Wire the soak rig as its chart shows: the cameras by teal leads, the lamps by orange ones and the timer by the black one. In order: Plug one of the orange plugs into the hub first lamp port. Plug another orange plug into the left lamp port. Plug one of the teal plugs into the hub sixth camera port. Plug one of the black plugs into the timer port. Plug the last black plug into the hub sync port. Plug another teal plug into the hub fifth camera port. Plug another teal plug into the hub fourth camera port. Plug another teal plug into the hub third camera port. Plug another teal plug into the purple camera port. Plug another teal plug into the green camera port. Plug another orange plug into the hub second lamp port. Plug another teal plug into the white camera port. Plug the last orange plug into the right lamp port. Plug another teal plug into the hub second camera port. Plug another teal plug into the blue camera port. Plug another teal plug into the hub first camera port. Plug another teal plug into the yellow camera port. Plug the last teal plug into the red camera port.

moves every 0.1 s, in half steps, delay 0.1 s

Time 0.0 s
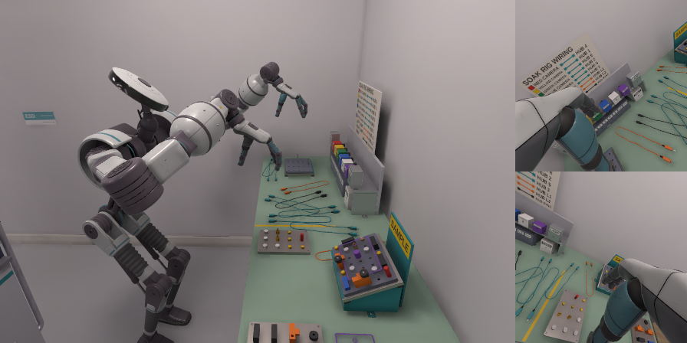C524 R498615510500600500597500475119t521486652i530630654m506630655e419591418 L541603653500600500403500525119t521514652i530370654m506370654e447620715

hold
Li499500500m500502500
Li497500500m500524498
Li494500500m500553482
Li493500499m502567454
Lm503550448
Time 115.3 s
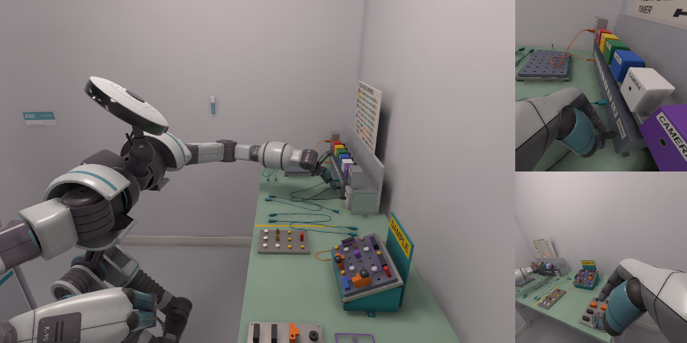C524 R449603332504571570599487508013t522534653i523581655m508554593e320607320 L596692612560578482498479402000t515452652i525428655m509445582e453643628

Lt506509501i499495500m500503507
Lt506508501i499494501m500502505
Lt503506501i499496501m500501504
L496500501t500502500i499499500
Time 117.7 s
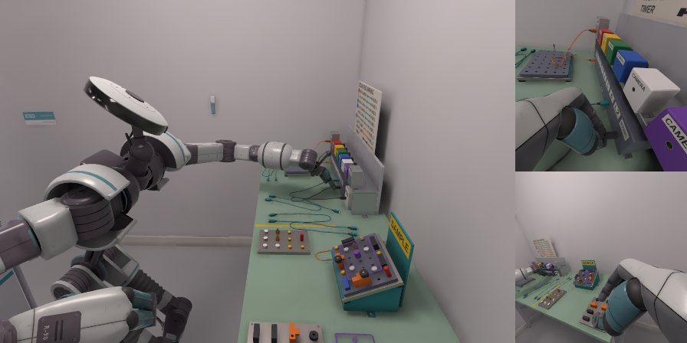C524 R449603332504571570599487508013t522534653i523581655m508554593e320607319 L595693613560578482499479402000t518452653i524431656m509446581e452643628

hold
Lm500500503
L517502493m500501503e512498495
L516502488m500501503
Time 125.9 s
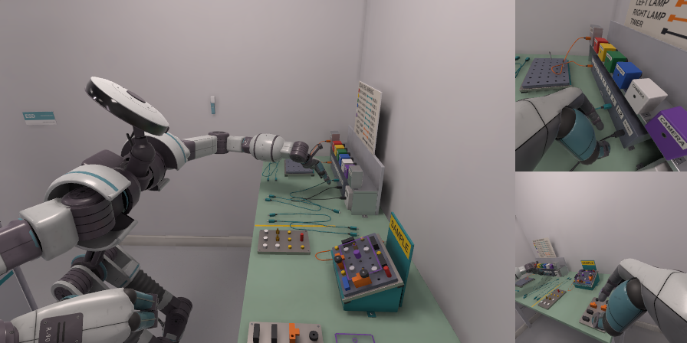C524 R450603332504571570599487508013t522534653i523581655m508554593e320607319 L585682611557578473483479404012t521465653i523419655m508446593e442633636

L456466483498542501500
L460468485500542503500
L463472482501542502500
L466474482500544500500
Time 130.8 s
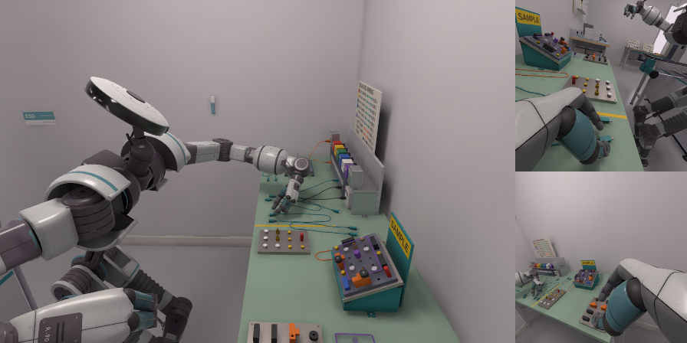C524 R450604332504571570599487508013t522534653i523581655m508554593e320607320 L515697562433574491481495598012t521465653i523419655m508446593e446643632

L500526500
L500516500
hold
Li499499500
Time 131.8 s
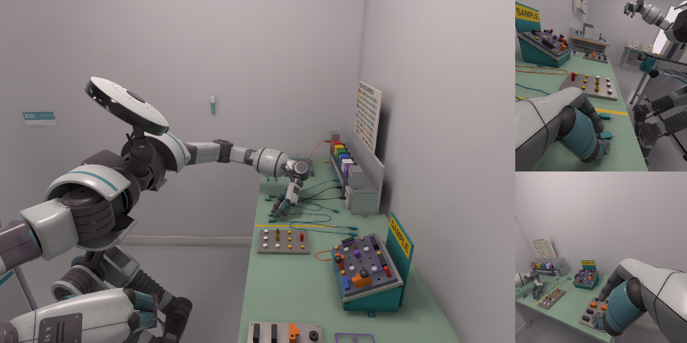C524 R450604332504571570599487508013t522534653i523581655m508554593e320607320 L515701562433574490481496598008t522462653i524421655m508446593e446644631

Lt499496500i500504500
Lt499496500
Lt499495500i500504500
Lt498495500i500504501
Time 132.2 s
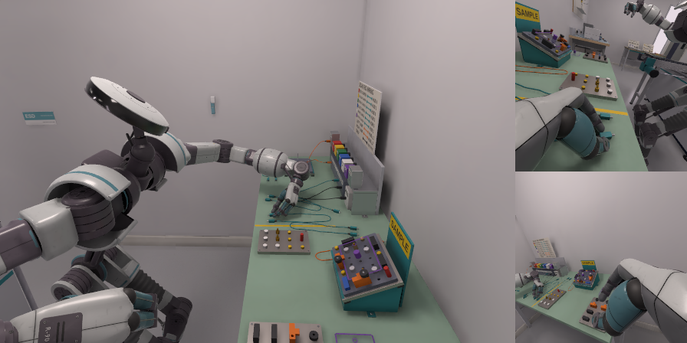C524 R450603332504571570599487508013t522534653i523581655m508554593e320607320 L514701562433574490481496598002t523458654i524425655m508446593e446644631

Lt498495499i500504500
Lt499497499i500502499
Lt500492497i501507497m500500497
Lt500487495i502512495m500501496
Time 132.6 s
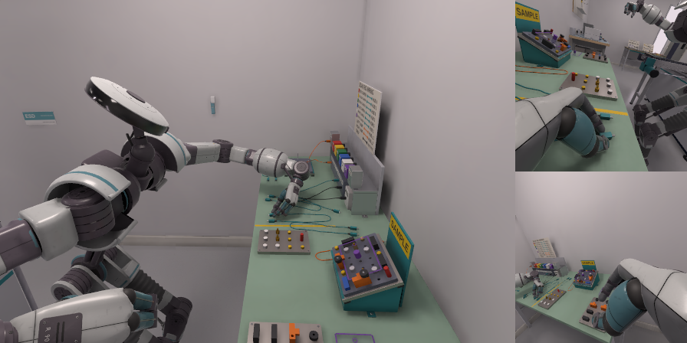C524 R450604332504571570599487508013t522534653i523581655m508554593e320607320 L515701562433574490481495598000t522456654i524426655m508446593e446644631

Lt500486495i502513495
Lt500486496i502513496m500500496
Lt500486496i502512496m500500496
Lm500500496
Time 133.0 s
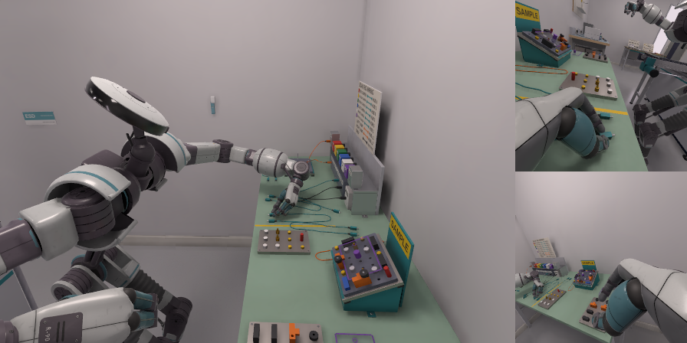C524 R450603332504571570599487508013t522534653i523581655m508554593e320607320 L514701562433574491481495598000t523455653i524427654m508446588e446644631

Lm500500496
hold
Lm500500496
hold
Lm500500496
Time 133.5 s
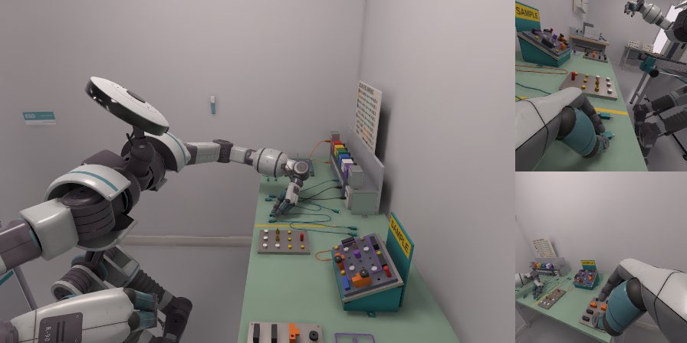C524 R450603332504571570599487508013t522534653i523581655m508554593e320607320 L514701562433574491481495598000t523455653i524427654m508446583e446644631

hold
hold
L500490500m500498499
L500474500
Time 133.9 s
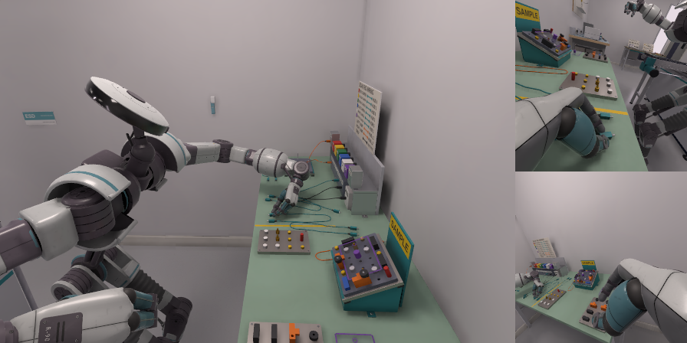C524 R450603332504571570599487508013t522534653i523581655m508554593e320607320 L514701562433574491481495598000t523455653i524427654m509446580e446644631

L504452505500496500500t501489497i502510497
L508434509500490500500t501493498i501506498m500499499
L517418520503478500500t501494499i500505499
L522412528506468500500m500500501
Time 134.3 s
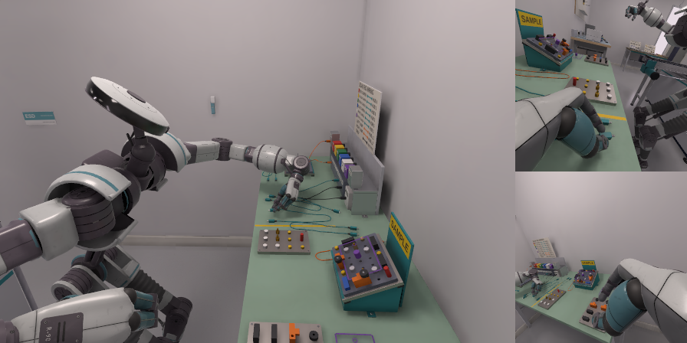C524 R450604332504571570599487508013t522534653i523581655m508554593e320607320 L515693563433574489478495597000t522455653i524427655m509444579e445641633

L528420534507462502500
L529436536505460503500t502494498i501507498
L530448535504460502500t502492497i501509497
L529456536504460502500t502491497i502510497m500500499
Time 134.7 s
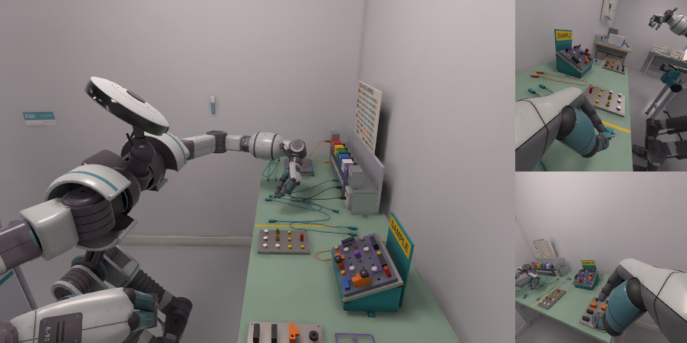C524 R449603332504571570599487508013t522534653i523581655m508554593e320607320 L521677569437574476455490589000t522455653i524426655m509444579e439632637

L527462537504460502500t502489497i502511497
L527466537505460503500t502488496i502512496
L529470539505460503500t502486496i502513496
L529474539504460502500
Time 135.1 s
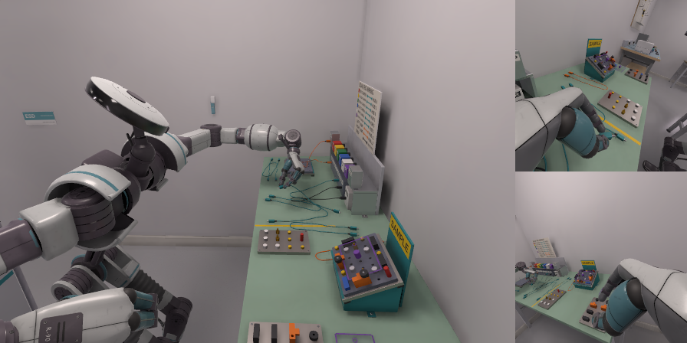C524 R450603332504571570599487508013t522534653i523581655m508554593e320607320 L527668576444574462433487573000t522455653i524427655m509444579e432624641

L529476539503460503500t502487496
L527478537503460503500
L527480537504460505500
L527482537505460503500
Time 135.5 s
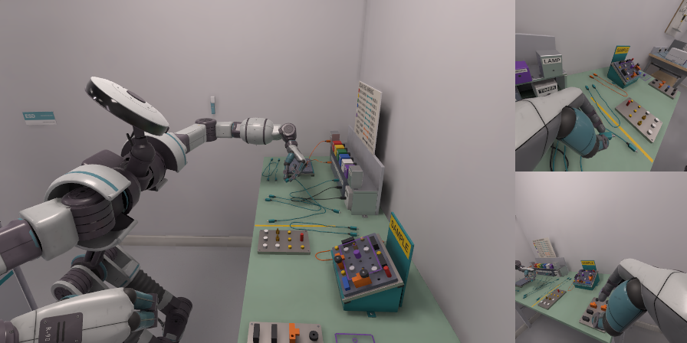C524 R450603332504571570599487508013t522534653i523581655m508554593e320607320 L533663583454573449416483551000t522455653i524427655m509444579e425616643

L527484537503460503500
L527484540503458503500
L526486541503458503500
L526486541503460503500
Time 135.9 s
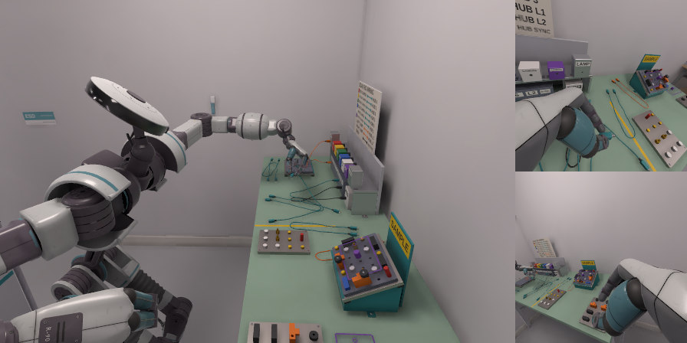C524 R450604332504571570599487508013t522534653i523581655m508554593e320607320 L539660590468573440406479525000t522455653i524427655m509444579e420610644

L526490541501460504500e474478504
L527492540500460503500
L526492541500460503500
L526494541501460504500
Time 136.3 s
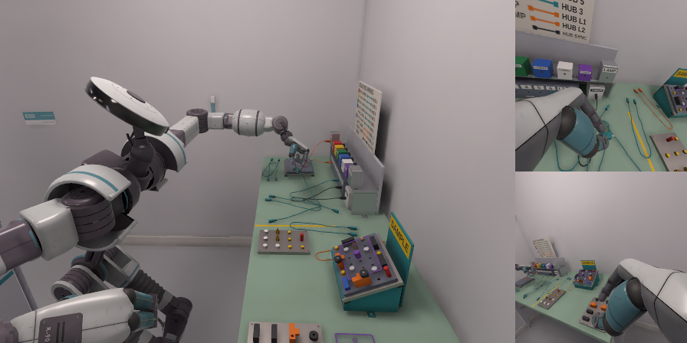C524 R450604332504571570599487508013t522534653i523581655m508554593e320607320 L544658598481573434403476501000t522455653i524427655m509444579e415605645

L526494541501460504500t503487496
L526494544500460503500
L526498544500458503500
L526500544500458503500
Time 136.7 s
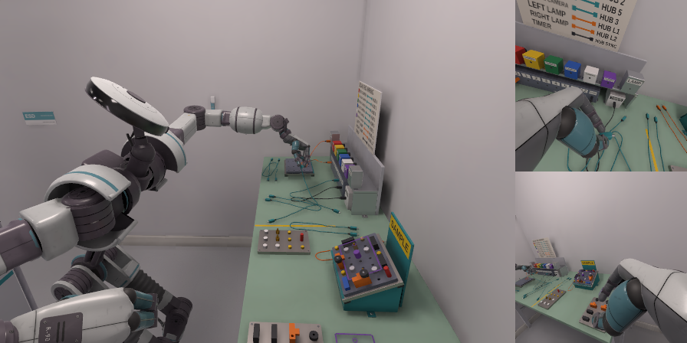C524 R450603332504571570599487508013t522534653i523581655m508554593e320607320 L551656607500572431408473471000t523455653i524427655m509444579e412601645

L526502544498460501500
L525502547500460500500
L527506548500460500500
L527510548498458501500
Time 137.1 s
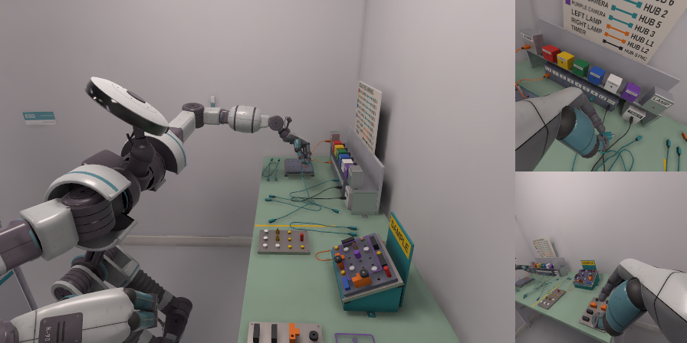C524 R450603332504571570599487508013t522534653i523581655m508554593e320607319 L557656617519571433420471447000t523455653i524427655m509444579e411597645

L530514549498458501500
L531516547500458500500
L532520549500460500500
L534524547500460500500
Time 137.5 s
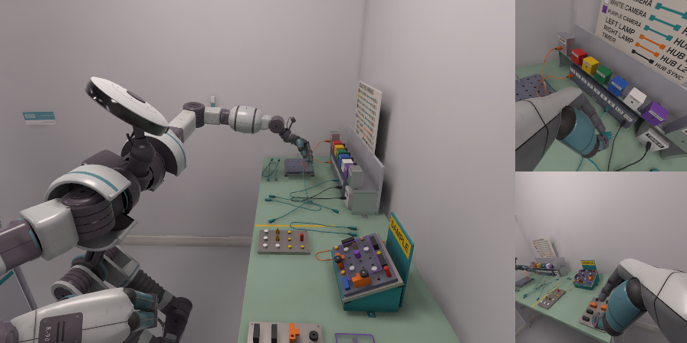C524 R450603332504571570599487508013t522534653i523581655m508554593e320607319 L563658627537571440439469427000t523455653i524427655m509444579e412597645

L537532548500458500500
L541540547500458500500
L547552544500458500500
L553562539500458500500
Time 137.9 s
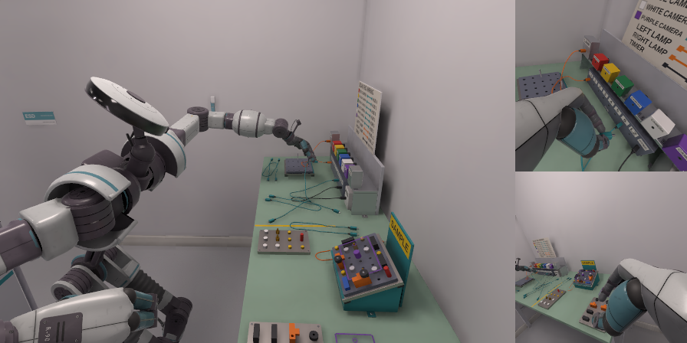C524 R450603332504571570599487508013t522534653i523581655m508554593e320607319 L571664638552570451461469413000t523455653i524427655m509444579e417604645

L560576532500460500500
L562584525502464499500e573606473
L556580515502472499500
L546562507502480499500
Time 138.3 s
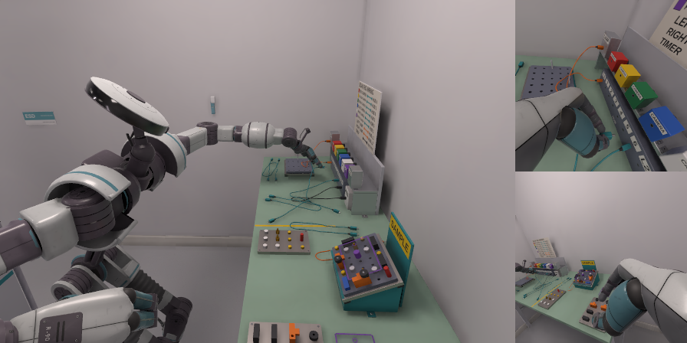C524 R450603332504571570599487508013t522534653i523581655m508554593e320607319 L583678645563570466485467407000t523455653i524427655m509444579e429624642

L530546500500488500500
L520530498502492499500
L510516499t503489497i501511496
L504508499t502494498i500507498
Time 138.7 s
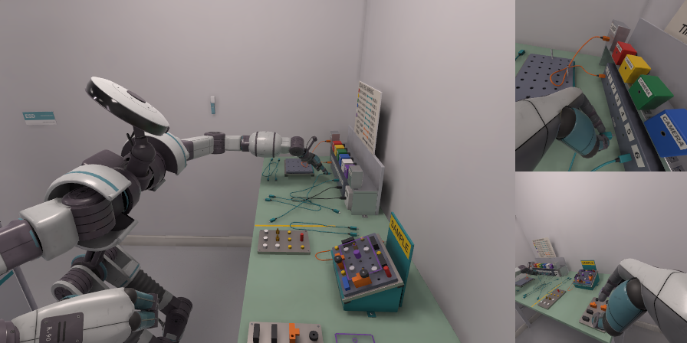C524 R450603332504571570599487508013t522534653i523581655m508554593e320607319 L590687647567569472494467406000t523455653i524427655m509444579e437635637

Lt501495498i500505498
Lm500500501
hold
hold
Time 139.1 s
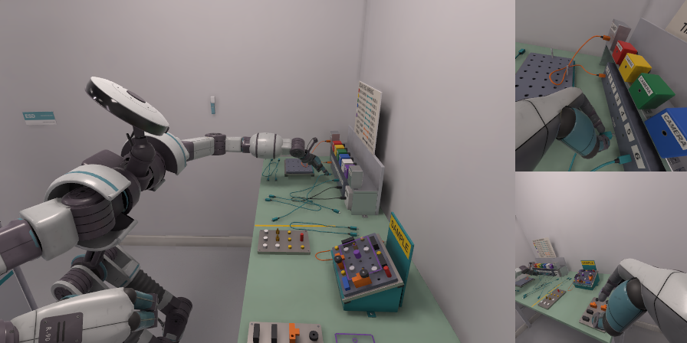C524 R450603332504571570599487508013t522534653i523581655m508554593e320607320 L591688647567569473495468405000t524456653i524427655m509444579e438636637

L507504499500500503500
L516506497501500504500
L523508496500500506500
L524508494501498504500
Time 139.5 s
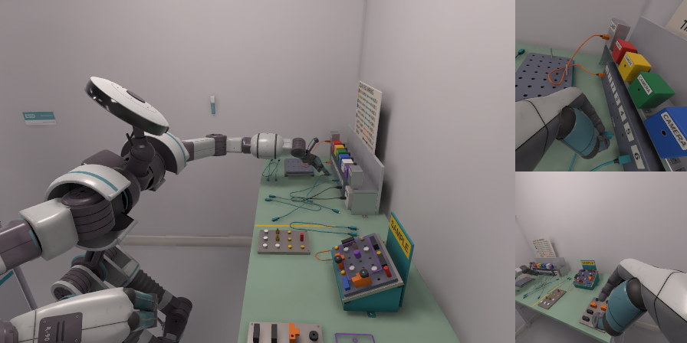C524 R449603332504571570599487508013t522534653i523581655m508554593e320607320 L592689646566570473495468405000t524455653i524426655m509444579e440638636

L523506496500498503500
L516504497
L510500499
hold
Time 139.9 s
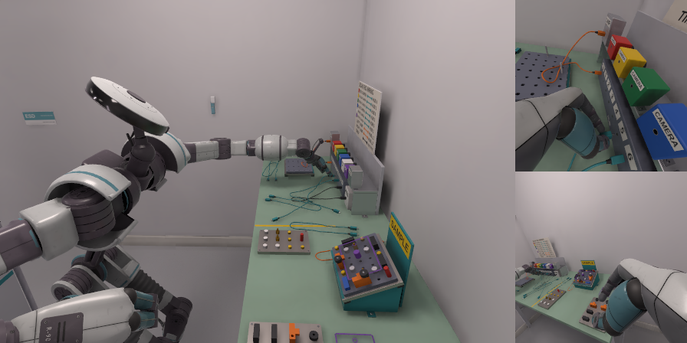C524 R450604332504571570599487508013t522534653i523581655m508554593e320607319 L596690645564572473497468405000t524455653i524426655m509444579e445641633

hold
hold
hold
hold
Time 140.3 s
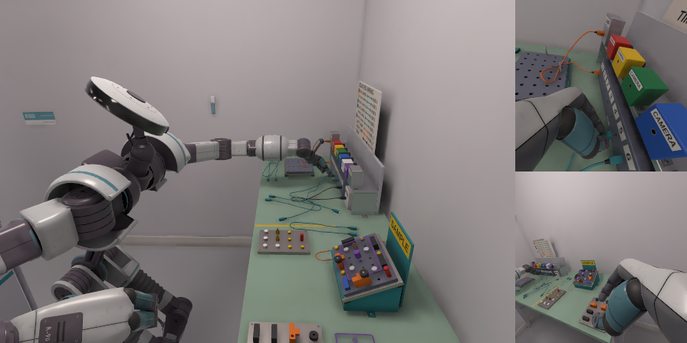C524 R450603332504571570599487508013t522534653i523581655m508554593e320607319 L597690645564572474497468405000t524455653i524426655m509444579e445642632

hold
Lt499495499i501506498
L503502500
L506506500
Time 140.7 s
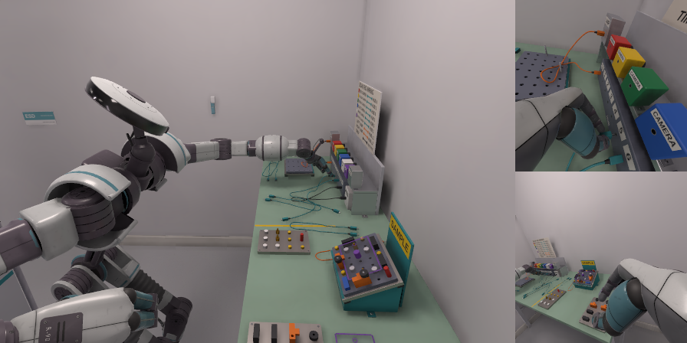C524 R450603332504571570599487508013t522534653i523581655m508554593e320607320 L597690645565572474497468405000t524455653i524426655m509444579e445642632

L508508501
L508508501
L507506499
L506504500
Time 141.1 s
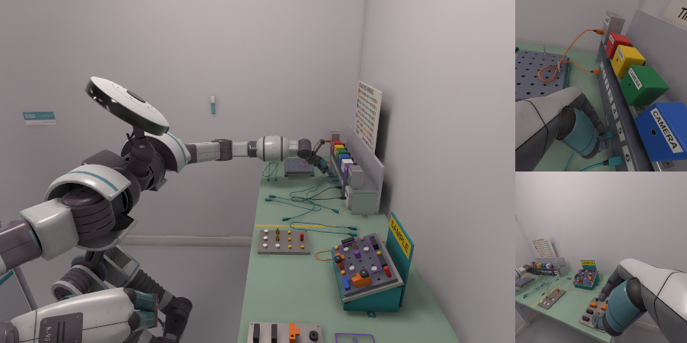C524 R450603332504571570599487508013t522534653i523581655m508554593e320607320 L598691646565572473497468405000t523456653i524427654m509444579e447643631

hold
L503500500
hold
Lt501493498i501506498
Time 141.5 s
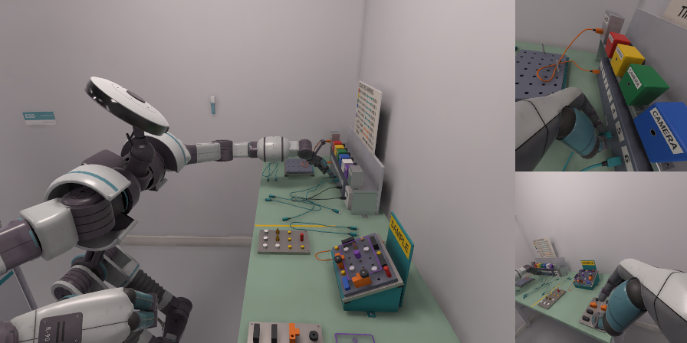C524 R450603332504571570599487508013t522534653i523581655m508554593e320607319 L599692646565572474497468405000t522456653i524427654m509444579e447643631

Lt502492498i501508498
Lt502490497i501509497
L503502500t502485495i502514495
L506502500t503480493i504520493
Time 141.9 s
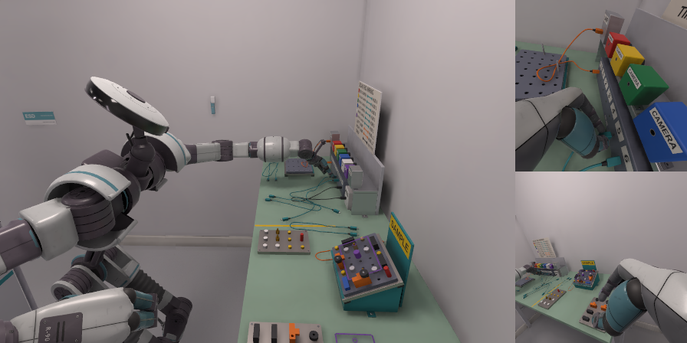C524 R450603332504571570599487508013t522534653i523581655m508554593e320607320 L599692646565572474497468405000t523455653i524427654m509444579e447643631

L509502498t503479493i504521493
L510504496m500500499
L510504494i502521492
L511504491
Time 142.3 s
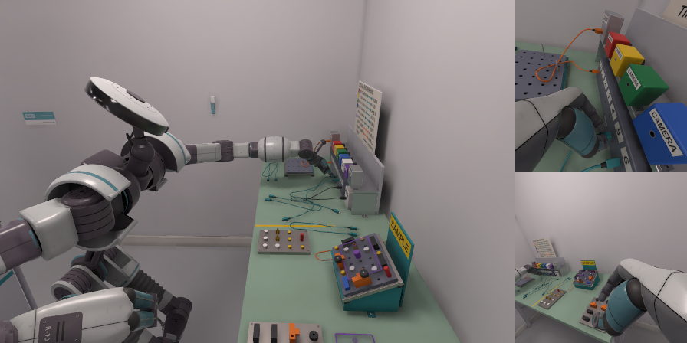C524 R449603332504571570599487508013t522534653i523581655m508554593e320607319 L599692646564572474497468405000t522454653i526427655m509444579e448644630

L511504491
L510506494500502500500
hold
L511506498
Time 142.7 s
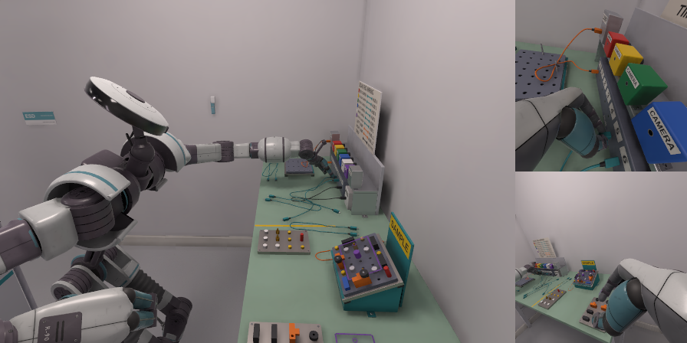C524 R449603332504571570599487508013t522534653i523581655m508554593e320607319 L600692646564572474497468405000t521454653i524427655m509444579e449644630

L513504497
L513502494
L513502491t506480493
L512506489
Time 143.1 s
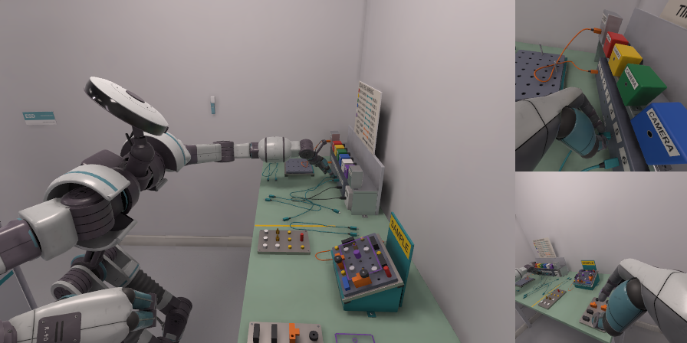C524 R449603332504571570599487508013t522534653i523581655m508554593e320607319 L600692646564572474497468405000t521454653i524427655m509444579e449645630

L512508489
hold
hold
L512506489t507479492i504523491
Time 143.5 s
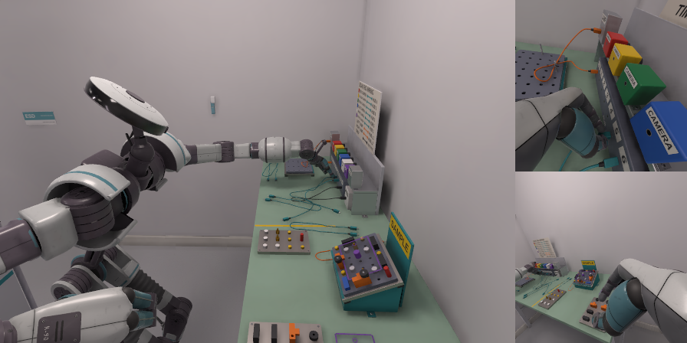C524 R449603332504571570599487508013t522534653i523581655m508554593e320607319 L600692646564572474497468405000t521454653i524427655m509444579e449645629

Lt507478492
L512506487
hold
L511506491
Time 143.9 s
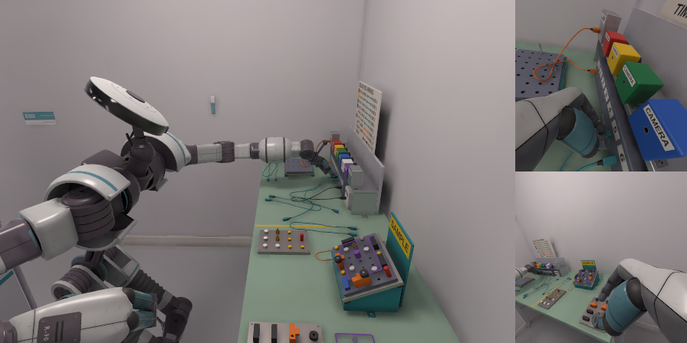C524 R449603332504571570599487508013t522534653i523581655m508554593e320607320 L601692645564572474497468405000t523454653i524427655m509444579e450645629

L512508492
L512508495
L513506497
L512504495
